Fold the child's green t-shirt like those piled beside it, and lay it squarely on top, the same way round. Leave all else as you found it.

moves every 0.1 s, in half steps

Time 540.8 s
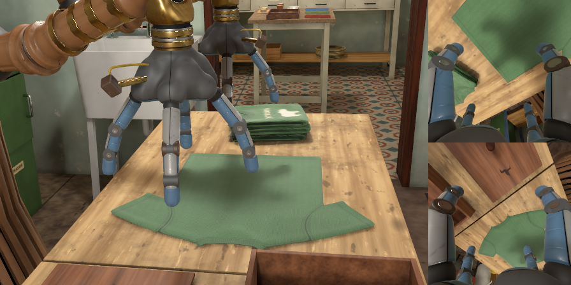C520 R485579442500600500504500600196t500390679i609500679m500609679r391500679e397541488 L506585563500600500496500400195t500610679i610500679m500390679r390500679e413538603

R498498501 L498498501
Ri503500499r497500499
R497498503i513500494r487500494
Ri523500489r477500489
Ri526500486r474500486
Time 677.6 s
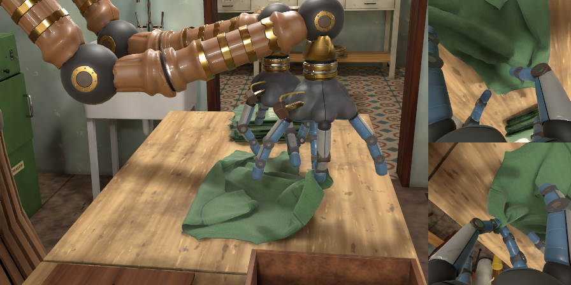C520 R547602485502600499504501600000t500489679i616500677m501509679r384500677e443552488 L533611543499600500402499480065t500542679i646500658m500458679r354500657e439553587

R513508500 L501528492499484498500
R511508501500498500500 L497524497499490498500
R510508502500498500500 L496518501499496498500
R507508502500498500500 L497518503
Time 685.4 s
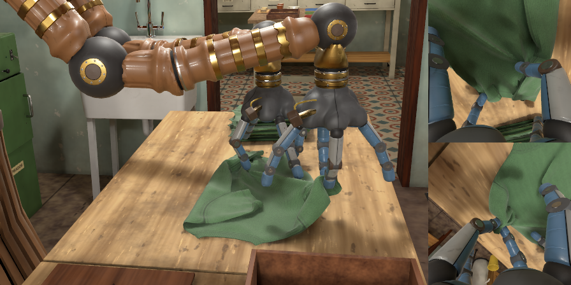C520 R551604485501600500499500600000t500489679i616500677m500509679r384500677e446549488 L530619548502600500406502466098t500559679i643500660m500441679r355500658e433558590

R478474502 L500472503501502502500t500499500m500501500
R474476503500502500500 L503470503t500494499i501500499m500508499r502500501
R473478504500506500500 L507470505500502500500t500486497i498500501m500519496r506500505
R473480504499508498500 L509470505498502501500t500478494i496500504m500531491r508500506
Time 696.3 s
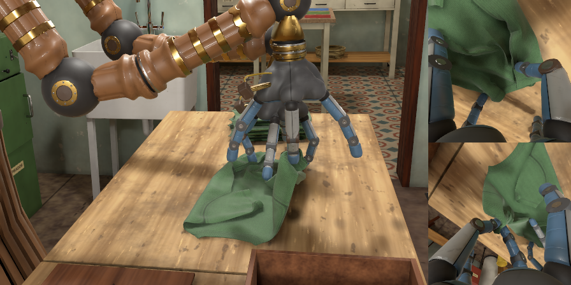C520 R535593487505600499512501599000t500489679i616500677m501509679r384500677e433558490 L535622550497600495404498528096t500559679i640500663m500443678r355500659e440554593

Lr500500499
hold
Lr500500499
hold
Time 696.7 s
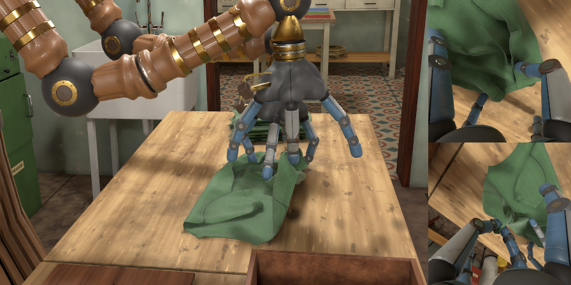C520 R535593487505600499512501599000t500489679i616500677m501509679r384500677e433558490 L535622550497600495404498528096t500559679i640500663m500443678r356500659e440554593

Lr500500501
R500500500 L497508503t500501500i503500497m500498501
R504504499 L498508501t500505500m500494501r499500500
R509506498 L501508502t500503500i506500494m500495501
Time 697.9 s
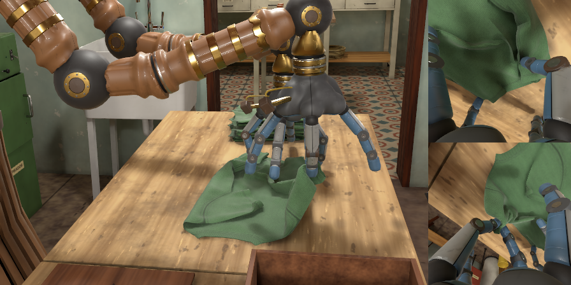C520 R544600486505600499512501599000t500489679i616500677m501509679r384500677e439555490 L538622549497600495403499526133t500575679i646500658m500423678r356500660e443553592

R518512500 L504506502t500512500m499484500
R513512500 L501506502t500516499m499482499
R504506502 L498506501t500519499m499479499
Lt500515498
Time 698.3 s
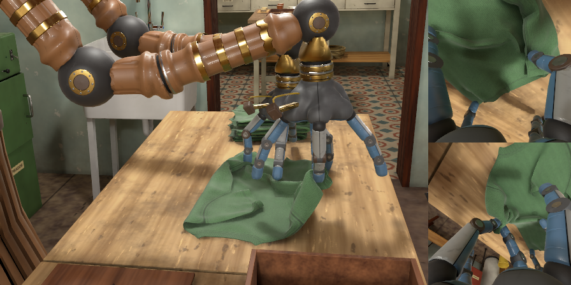C520 R547602486505600499512501599000t500489679i616500677m501509679r384500677e441554490 L540622549497600496403499526173t500594678i646500657m499402678r356500660e444552592

hold
R498498501 Lt500497500m500495499r498500498
Lt500482502i497500502m501513503r499500499
Lt500471502i493500506m501530504r502500501
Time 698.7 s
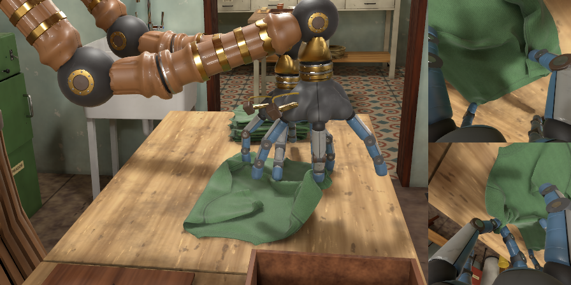C520 R547602486505600499512501599000t500489679i616500677m501509679r384500677e441554490 L539622549497600496403498525167t500589678i644500659m500402678r358500661e444552592

Lt500465499i492500506m500546502r505500504
Lt500470497i492500506m500545499r507500505
Lt500483498i492500506m500530498r506500504
Lt500489498i492500505m500515496r504500503
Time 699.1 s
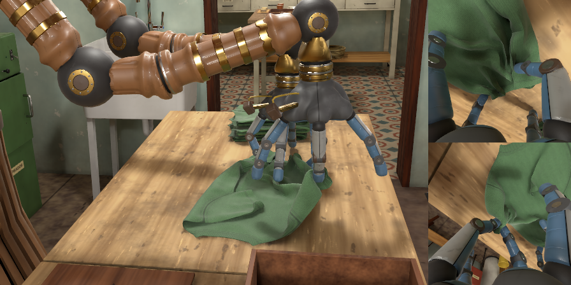C520 R547602486505600499512501599000t500489679i616500677m501509679r384500677e441554490 L540622549498600495403499526088t500555677i634500666m500447678r371500671e444552592

Lt500495500i492500505m500500499r501500500
Lt500487500i492500505m500505499r499500499
Lt500491501i492500505m500501501
Lt500494501i492500504m500500501r505500503
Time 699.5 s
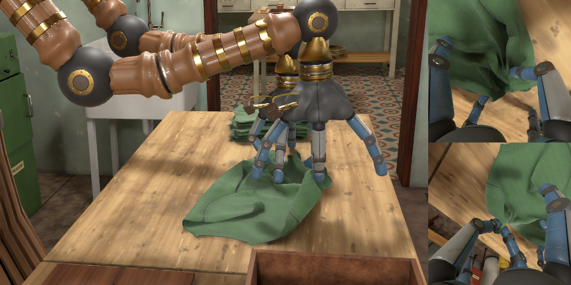C520 R547602486505600499512501599000t500489679i616500677m501509679r384500677e441554490 L539622549497600496403498526073t500544677i624500672m500450677r372500671e444551592

L497504503t500498501i493500504r504500502
Li500500501r501500500
Lt500499501i506500497m500498501r497500498
Li510500494m500497501r494500496
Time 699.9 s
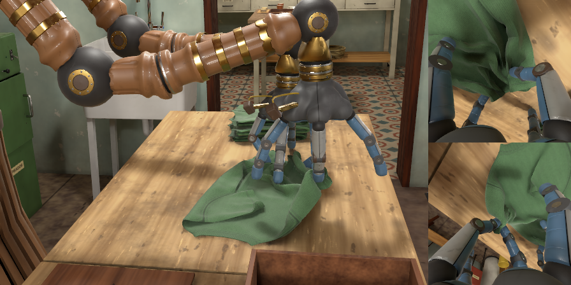C520 R547602486505600499512501599000t500489679i616500677m501509679r384500677e441554490 L539622549496600496403498526073t500543678i625500673m500450677r373500672e445551592

Li511500493r492500495
Li510500494r491500494
Li508500495r492500494
Lt500500501i506500496r494500495
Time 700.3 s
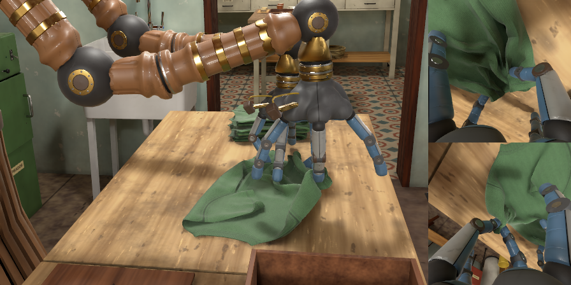C520 R547602486505600499512501599000t500489679i616500677m501509679r384500677e441554490 L539622549496600496403497526073t500543678i637500665m500450677r363500665e445551592

Li504500497m500497501r495500496
Li503500497r496500497
Li503500498r497500498
Li503500498r498500498
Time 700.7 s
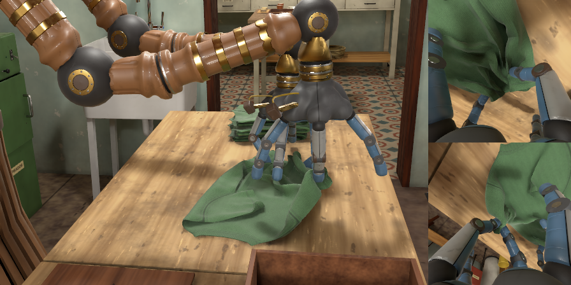C520 R547602486505600499512501599000t500489679i616500677m501509679r384500677e441554490 L539622549496600496403497526074t500543678i642500661m500449678r358500661e445551592

hold
Li501500499r499500499
Li502500498
Lr499500499
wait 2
Lr499500500
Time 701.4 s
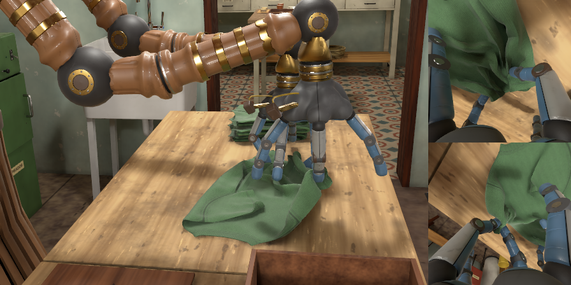C520 R547602486505600499512501599000t500489679i616500677m501509679r384500677e441554490 L539622549496600496403497526074t500543678i642500662m500449678r357500660e445551592

hold
hold
Lr500500499
hold
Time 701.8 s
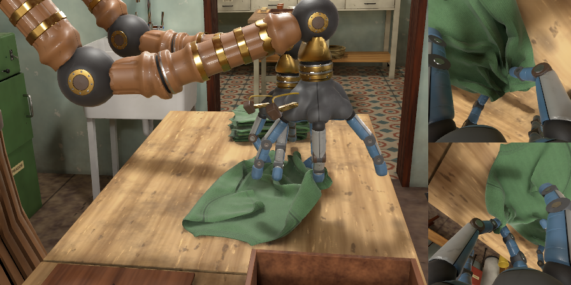C520 R547602486505600499512501599000t500489679i616500677m501509679r384500677e441554490 L539622549496600496403497526074t500543678i642500662m500449678r357500661e445551592

Lr499500499
hold
hold
hold
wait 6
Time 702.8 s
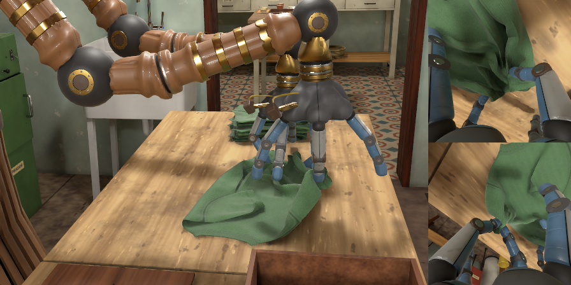C520 R547602486505600499512501599000t500489679i616500677m501509679r384500677e441554490 L539622549496600496403497526074t500543678i642500662m500449678r358500661e445551592

R508506501 L501506502t500501500i504500496m500497501r497500497
R518512500 L503506500t500502500m500498501r496500496
R523516499500500503500 L506508501500498497500t500510500i505500496m500495501r495500496
R521516501 L506508501t500508500i503500497m500499501r497500497
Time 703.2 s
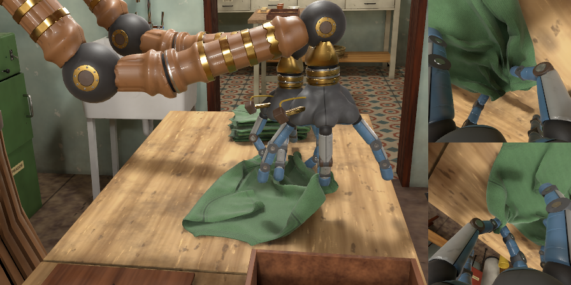C520 R550605486504600499512501599000t500489679i616500677m501509679r384500677e444551490 L540622549497600496403498525078t500547678i642500661m501449678r357500661e446550591

R518514500501500502500 L504506502t500512500i504500496m499493501r496500496
R516514500501500502500 L503506503500498500500t500508501m499494501r498500498
R516514500 L503506503t500513501m499487501
R516512500500500500500 L501506502t500509501m499489502
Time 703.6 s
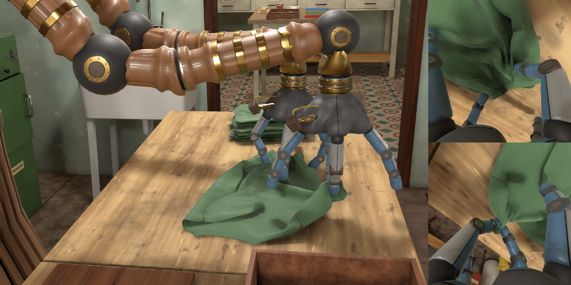C520 R554609485502600499512500599000t500489679i616500677m501509679r384500677e448548489 L542622549497600496403498524092t500557678i646500657m500446678r354500657e447549591

R511512501500500503500 L503504503500498500500t500513501m499484502
R511510501 L504504502t500509501
R508508501 L504506502500498500500t500512500m499481501
R506508501500500500500 L503506503t500515499m499477500
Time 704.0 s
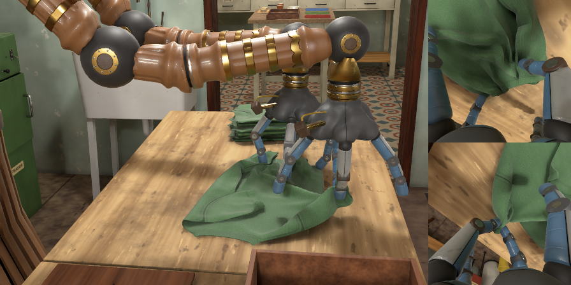C520 R557612485500600499512500599000t500489679i616500677m501509679r384500677e452545489 L544622548497600496403498523116t500570679i646500657m500434679r354500657e448548591

R504502502 Lt500520499m499472499
R501498502 Lt500523498m500471497
L497506503t500523498m500471496
Lt500523497m500474495
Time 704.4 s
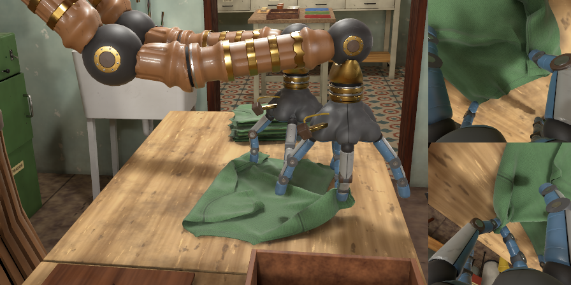C520 R558612485500600500512500599000t500489679i616500677m501509679r384500677e453544489 L544622549497600496403498523177t500597677i646500657m500400676r354500657e448548591

Lt500522496m500477495
Lt500516497m500480495
L497498503m500500503
Lt500496503m500512507
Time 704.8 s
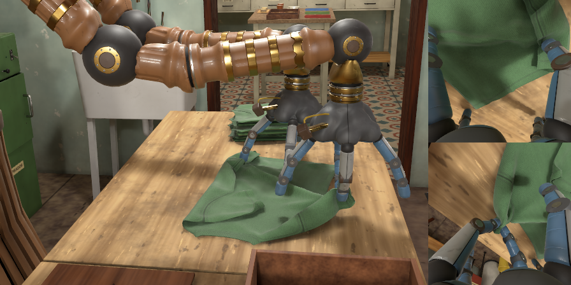C520 R558612485500600500512500599000t500489679i616500677m501509679r384500677e453544489 L544623549497600496403498523195t500620673i646500657m500375672r354500657e448548590

Lt500490505m500515507
Lt500490505m500509504
Lt500493503m500507502
Lt500494502
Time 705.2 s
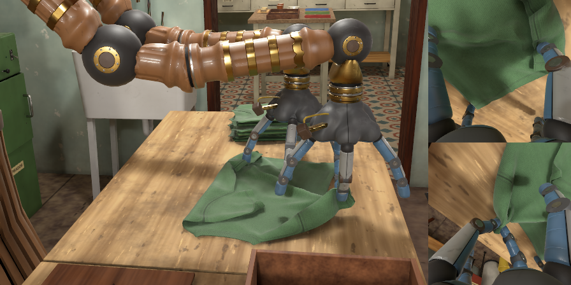C520 R558612485500600500512500599000t500489679i616500677m501509679r384500677e453544489 L544622549497600496403498523195t500612678i646500657m500388678r354500657e449548590

Lm501505502
Lt500495501m501504501
Lt500496501
hold
Lt500498501
Lm500503501
hold
L497494503t500498501
L497488503m500503502
